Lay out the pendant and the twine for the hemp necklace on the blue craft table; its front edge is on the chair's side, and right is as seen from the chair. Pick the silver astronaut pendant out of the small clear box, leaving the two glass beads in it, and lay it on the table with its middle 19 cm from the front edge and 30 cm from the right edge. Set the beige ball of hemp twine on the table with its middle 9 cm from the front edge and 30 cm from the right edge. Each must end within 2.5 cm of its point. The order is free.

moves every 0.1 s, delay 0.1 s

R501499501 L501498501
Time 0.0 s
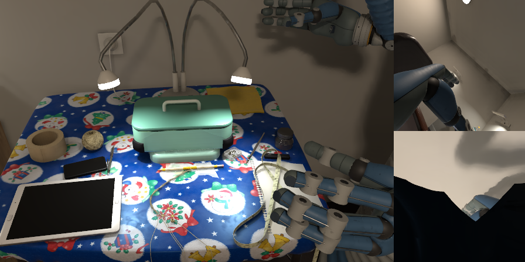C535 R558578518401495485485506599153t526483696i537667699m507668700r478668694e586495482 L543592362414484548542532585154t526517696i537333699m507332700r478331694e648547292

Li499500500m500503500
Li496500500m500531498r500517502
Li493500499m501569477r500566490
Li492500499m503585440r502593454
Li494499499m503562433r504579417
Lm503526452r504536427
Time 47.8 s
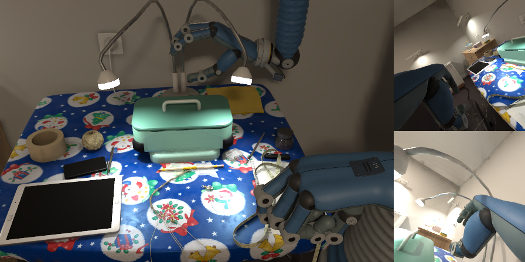C535 R488616512414551494449414508069t526527698i537622700m507622699r478623694e575511501 L541625357466594501594534498026t529461676i531389678m511430620r482436606e663520283

Ri500499500r500498500
Rt500507499i500493499m500495499 L504497494
Rt500502500i500497500m500497500
R500498502t500506500i500497500
Rt501511499i500494500m500497500
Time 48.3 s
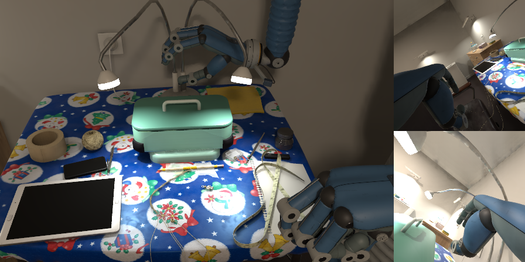C535 R482620512416554499447416495058t527533697i537616699m507619699r478619694e574511504 L546622347463593500593537500026t529461676i531389678m511430620r482436606e676522279

Rt500499500i500501500m500499500 L502498501
hold
R502497502
R502497503
L501498501
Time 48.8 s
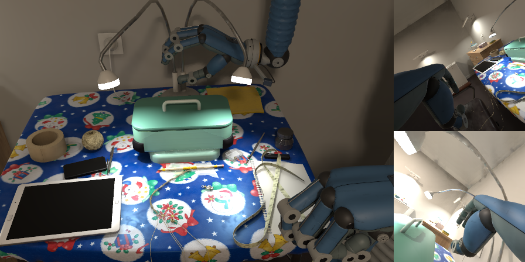C535 R482619512416554498447416495058t527533698i537617700m507617699r478619694e574511504 L547622347463593499593537500026t529461676i531389678m511430620r482436606e676522279

L501498501500500501500
hold
hold
hold
hold
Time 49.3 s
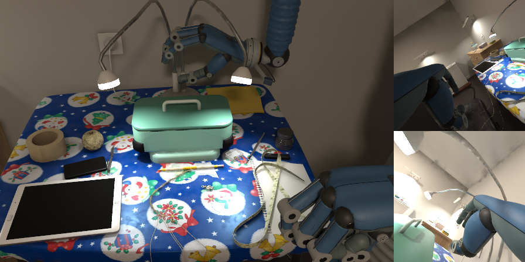C535 R483619512416553498447416495059t527532698i537618700m507617699r478619694e574510504 L547622347463593499593537500026t529461676i531389678m511430620r482436606e676522279

hold
R501498501
Re501501498 Le496503500
hold
Re501502499 Le499506500
Rm500501500e501502499 L501497501e500507500
Re502502499 Le501509500
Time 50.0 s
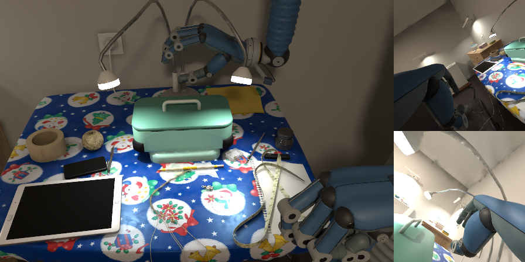C535 R483619512416554498447416495059t527532698i537618700m507617699r478619694e574510504 L547622347463593499593537500026t529461676i531389678m511430620r482436606e677524279

R501498501 Le500511500
Re503502498 Le502512500
Re503502498 Le502513500
R501498501e504502498 L501497501e503515500
Re504503498 Le503516500
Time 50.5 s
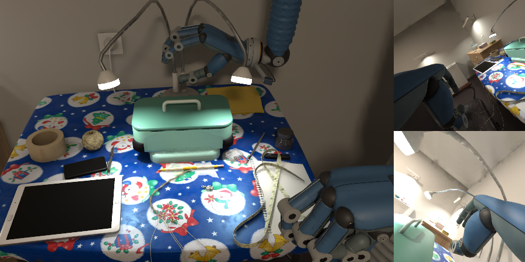C535 R483619512416554498446416495060t527532698i537618700m507618699r478619694e575510504 L547622347463593500593537500026t529461676i531389678m511430620r482436606e680528279

Re505503497 Le504518500
Re505503497 Le504519500
Re506504497 Le504520500
Re507504498 Le504522500
Re508504498 Le504523500
